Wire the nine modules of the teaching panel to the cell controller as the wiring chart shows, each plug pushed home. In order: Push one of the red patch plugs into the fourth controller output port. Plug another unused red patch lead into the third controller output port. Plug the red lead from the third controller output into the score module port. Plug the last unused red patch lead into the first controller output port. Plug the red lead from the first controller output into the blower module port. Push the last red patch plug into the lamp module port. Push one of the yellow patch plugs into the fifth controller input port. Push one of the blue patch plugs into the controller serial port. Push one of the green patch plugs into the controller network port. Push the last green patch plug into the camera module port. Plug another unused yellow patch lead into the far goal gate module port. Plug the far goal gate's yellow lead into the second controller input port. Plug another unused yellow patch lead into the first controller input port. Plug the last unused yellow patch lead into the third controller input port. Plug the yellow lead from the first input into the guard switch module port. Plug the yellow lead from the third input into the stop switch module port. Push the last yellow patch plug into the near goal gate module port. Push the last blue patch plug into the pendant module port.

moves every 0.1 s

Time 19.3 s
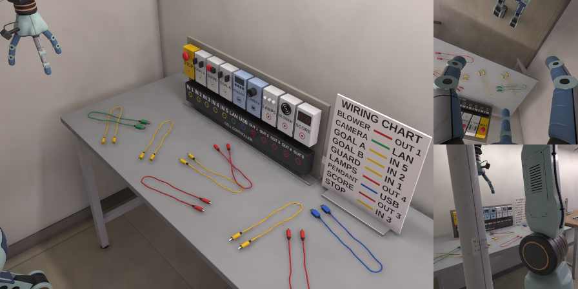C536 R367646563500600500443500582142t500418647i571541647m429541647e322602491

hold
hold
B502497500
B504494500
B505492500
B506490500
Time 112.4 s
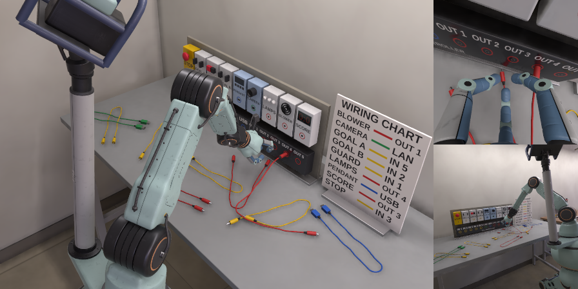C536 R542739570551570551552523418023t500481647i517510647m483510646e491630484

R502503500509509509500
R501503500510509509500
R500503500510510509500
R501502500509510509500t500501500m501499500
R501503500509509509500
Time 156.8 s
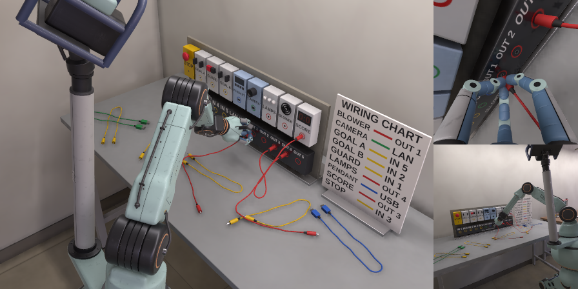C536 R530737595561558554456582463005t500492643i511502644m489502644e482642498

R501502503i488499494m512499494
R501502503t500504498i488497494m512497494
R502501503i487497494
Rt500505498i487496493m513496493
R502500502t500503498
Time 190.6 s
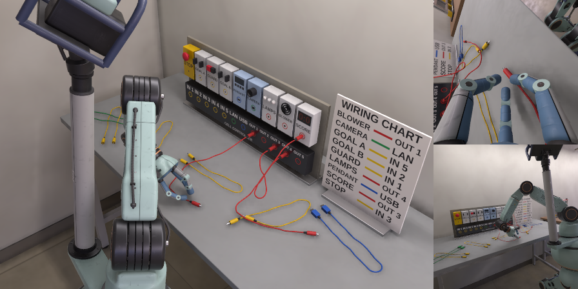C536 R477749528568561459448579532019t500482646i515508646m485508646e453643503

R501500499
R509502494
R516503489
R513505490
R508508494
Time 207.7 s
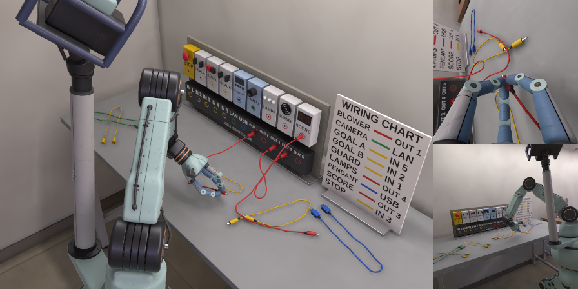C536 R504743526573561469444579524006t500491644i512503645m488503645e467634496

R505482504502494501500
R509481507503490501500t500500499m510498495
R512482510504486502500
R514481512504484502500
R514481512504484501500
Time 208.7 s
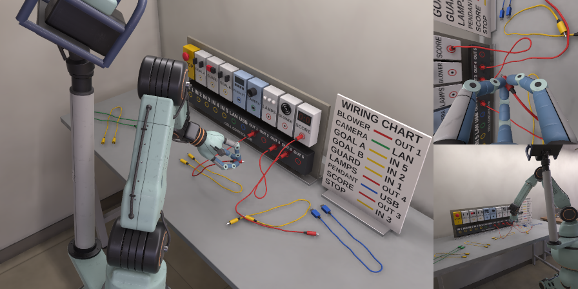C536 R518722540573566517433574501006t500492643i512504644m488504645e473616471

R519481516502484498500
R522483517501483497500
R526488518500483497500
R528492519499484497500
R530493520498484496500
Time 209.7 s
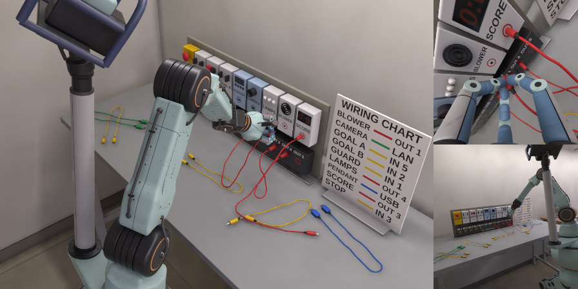C536 R547711561561560553455580461006t500492643i512504644m488504645e485616467

R518500515
R513500511500499500500
hold
R502499502
hold
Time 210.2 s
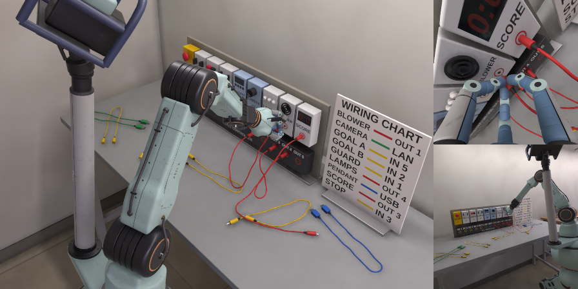C536 R553711566560560554456580460006t500492643i512504645m488504645e488619470

hold
R501500501
R502499503499500501500
R502498504499499502500
R503498503499499502500
R502499501i491499497
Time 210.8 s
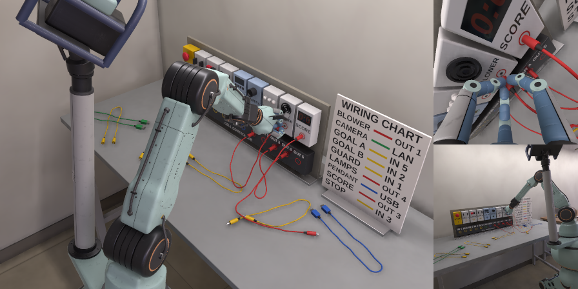C536 R554710567558561554455579459006t500492643i512504645m488504645e488619470

hold
Ri491499496
hold
hold
R501501501
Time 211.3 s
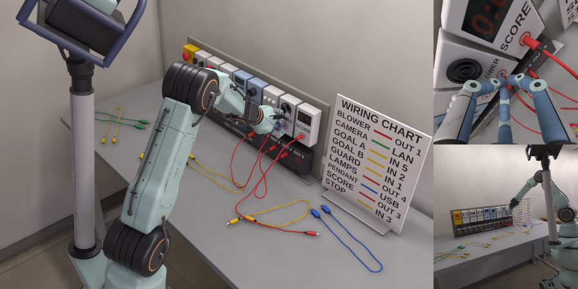C536 R554710567558562553454579459006t500492643i511504645m488504645e488619470

R501502502
R501503503
R501503503
R501501502
R502500502
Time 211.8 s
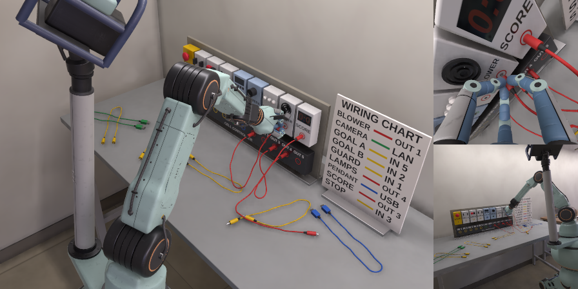C536 R555711568558562553454579459006t500492643i511504645m488504645e489620471

hold
hold
hold
R502500501t500503498i488495493m513496493
R503499502t500504498i486494493m515496493
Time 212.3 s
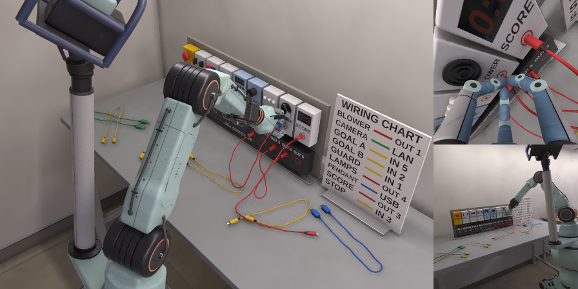C536 R555711568558562553454579458005t500493643i511505644m488504645e489620472

R504499502t500504498
R504499502i487494493m515496493
Ri486494492
R504500502t500502499m515496492
hold
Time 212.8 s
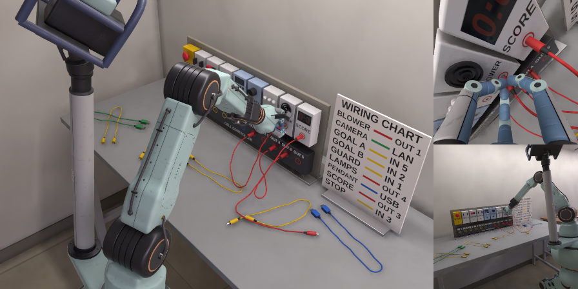C536 R556710568558562553454579458003t500494642i511504644m488504645e489621472

hold
hold
R504500503
R505500503
hold
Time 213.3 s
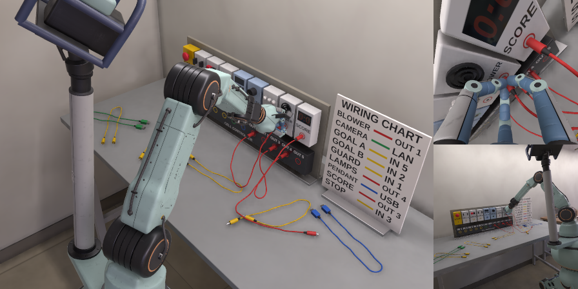C536 R556710569558562554454579458003t500494642i511504644m489504644e489621472

Rt500501499m515496492
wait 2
R502501501
R501501500t500501500i489496494m511497495
Ri496499498m504499498
R501500501t500499500i501501500m499501500
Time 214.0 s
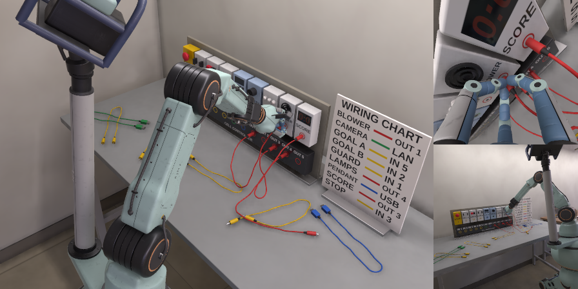C536 R556710568558562554454579458004t500494642i511504644m488504644e489621471

Rt500497500i502502500m497502500
Rt500494500i504503500m496503500
Rt500487502i509507501m491507501
Rt500486504i510507502m492507502
Rt500489504i506505502
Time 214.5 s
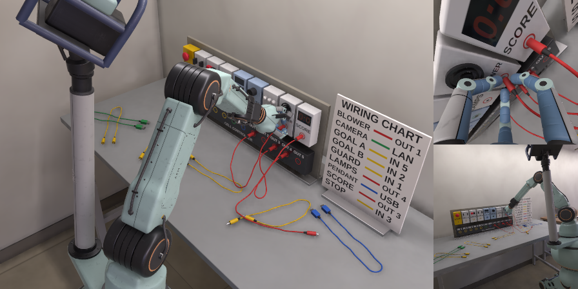C536 R556710569558562553454579459024t500483644i519510645m481510645e489621472

Rt500492503m498503501
Rt500492503
R501500500500500499500t500490503
R501502499503501495500t500489503
R500503499507502491500t500488503
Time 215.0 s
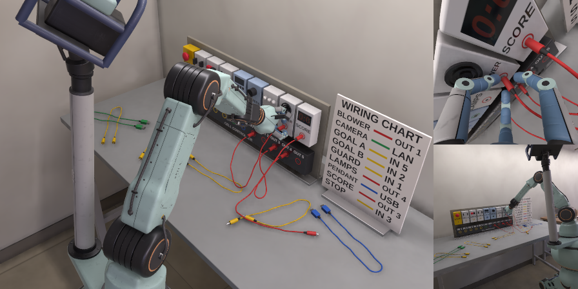C536 R556711568560559554457581460030t500480645i521512647m479512646e489621472

R499504499510502489500t500489503
R499503500511501489500t500490503
R499503500511501489500t500491503
R499504499510501489500
R498505499510501489500t500495502
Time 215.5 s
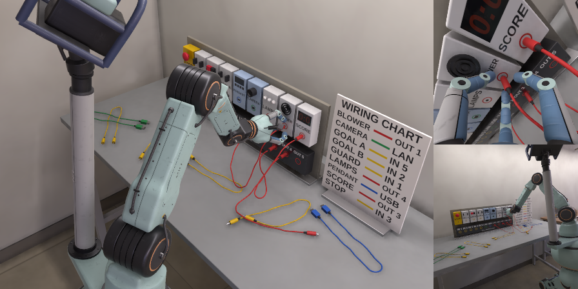C536 R555712567571535561473594477037t500470648i521512647m479512646e490624477

R498504500509501490500t500499501
R498502500506501493500t500504499
R499501500t500507498
hold
Rt500504499
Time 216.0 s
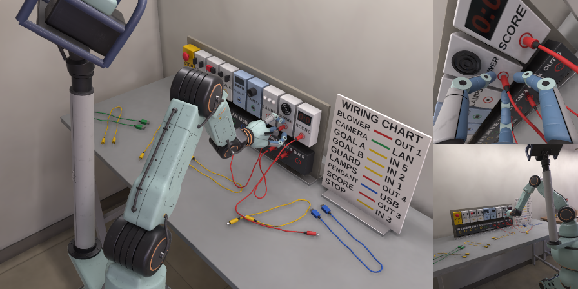C536 R555713568575522563483598486034t500473647i521512647m479512646e491628481

hold
hold
Rt500506500i496498500m504498500
hold
Rt500506500i495498500m504498500
Rt500505500i495497500m504497500
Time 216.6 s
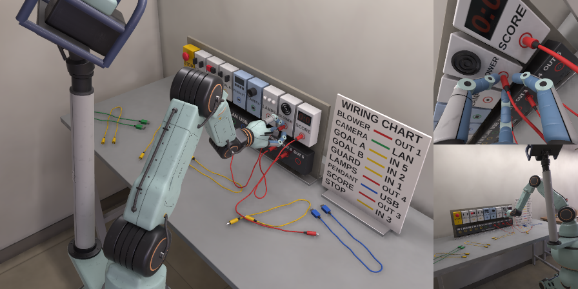C536 R555713568575522563483598486025t500480647i518510647m482511646e491628481

Rm504498500
Rt500504499i496498499m503498499
Rt500510496i488493494m511493495
Rt500500499i499500500m501499500
Rt500501501i498499501m502499501
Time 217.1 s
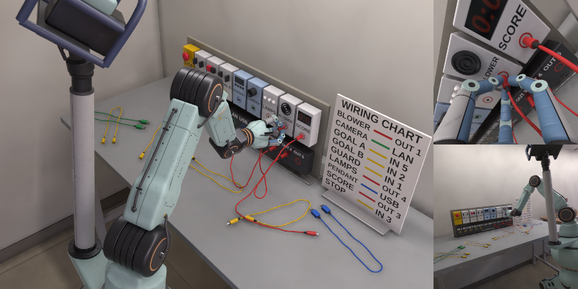C536 R555713568575522563483598486010t500487646i511507645m488507645e491628481

R499500500t500503499i497498499m503499499
Rt500514493i484490489m515491490
R500500501t500522486i474485479m525485480
R501500501t500522486i473484478m526485479
R502499502
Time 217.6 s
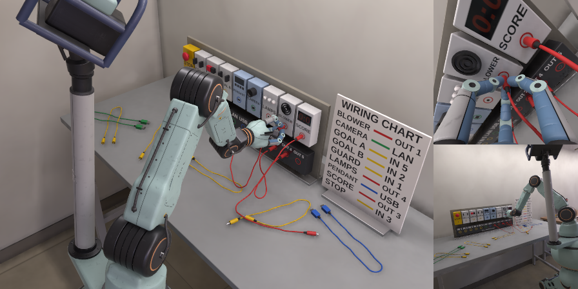C536 R555713568575522563483598486007t500489645i510506644m490506644e491628481

R503500503i475485480m525485481
R504500504
R505500505t500520488m524485481
R506500506
R507501506
